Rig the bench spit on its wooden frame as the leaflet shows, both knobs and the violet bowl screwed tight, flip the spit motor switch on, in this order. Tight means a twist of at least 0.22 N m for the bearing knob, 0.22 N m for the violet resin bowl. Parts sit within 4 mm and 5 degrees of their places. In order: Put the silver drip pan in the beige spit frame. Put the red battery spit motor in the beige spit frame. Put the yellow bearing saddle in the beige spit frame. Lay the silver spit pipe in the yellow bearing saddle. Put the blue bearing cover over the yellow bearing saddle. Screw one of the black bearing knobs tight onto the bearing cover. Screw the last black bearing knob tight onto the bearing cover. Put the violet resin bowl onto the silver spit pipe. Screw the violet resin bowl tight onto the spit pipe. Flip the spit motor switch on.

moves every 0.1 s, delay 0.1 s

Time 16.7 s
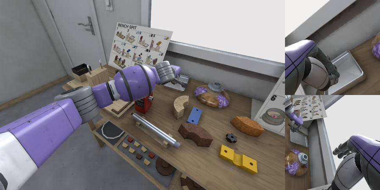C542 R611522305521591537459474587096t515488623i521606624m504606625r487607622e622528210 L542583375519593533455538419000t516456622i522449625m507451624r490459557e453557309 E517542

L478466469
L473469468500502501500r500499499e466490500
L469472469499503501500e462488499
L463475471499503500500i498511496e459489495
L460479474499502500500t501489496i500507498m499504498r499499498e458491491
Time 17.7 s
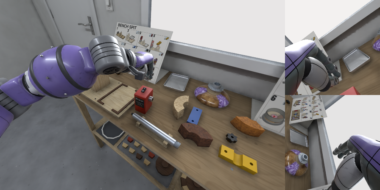C542 R611522305521591537459474587096t515488623i521606624m504606625r487607622e622528210 L502560349521593531449538423000t516458623i524449626m506449625r490458557e408546298 E517542

L448505493500502500500i500502499m500501500
L448510495499502500500r500500502
L450515497499502500500
L454522499
L457530500500501500500t500498500i499502500
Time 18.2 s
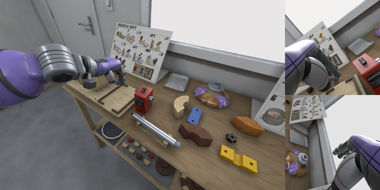C542 R611522305521591537459474587096t515488623i521606624m504606625r487607622e622528210 L474567346522593531446538425000t516458623i524449625m506450625r490458560e385536276 E517542

L465537500
L472543501499501500500i499502499
L482542501i499503499m500501500
L491536501t500497499
L497524500
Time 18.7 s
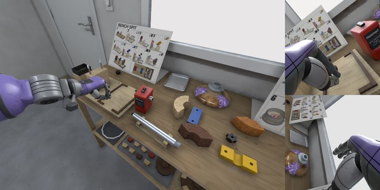C542 R611522305521591537459474587096t515488623i521606624m504606625r487607622e623528210 L462588347523593530445537425000t516458624i524449626m506450625r490458560e381533269 E517542

L499511500
Lm500501499
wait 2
R500497500 L501496500501500500500
R500489499e499499507 L500489500e500492499
R500479499501500500500e498496512 L500480500e500486498
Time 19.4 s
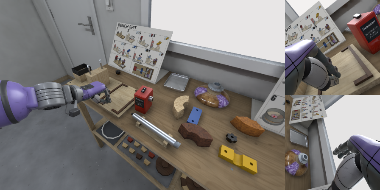C542 R611521305521591537459474587096t515488623i521606624m504606625r487607622e622528210 L461590347522593530445538425000t516458624i524450626m506450625r490458560e381534269 E517542

R500474500e497492515 L500474501e499484497
R500478500e497490512 L500478500e500486497
R500481500e497488507 L500481500e500486497
R500480500e497485505 L500479500e500486497
R500484501e497487504 L500484500e501489497
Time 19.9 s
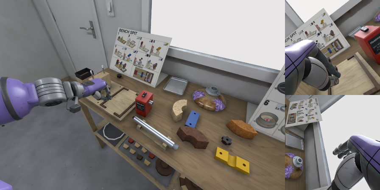C542 R612519308521590538459473587096t515488623i521606624m504606625r487607622e622534219 L462588350522592531445538426000t516458624i524450626m506450625r490458560e382536270 E517542

R500493501499500500500e497492503 Le501495498
Re498499502 L500500500
R500502501 L500503499
hold
R500499500
